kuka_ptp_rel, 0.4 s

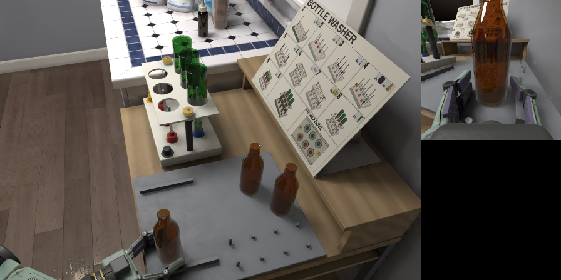R joints 13 1 34 120 75 -68 -56, 715 -192 833, 96 29 -1, 29 -96 0, 78. Torso joints 620. Base. Camera 689 -602 1582, 21 68 -70, 96 -28 1

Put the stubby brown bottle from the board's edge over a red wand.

PTP_REL {A1 0.01, A2 -0.07, A3 -0.02, A4 -0.18, A5 0.34, A6 0.16, A7 -0.38}
GRIP(46.5)
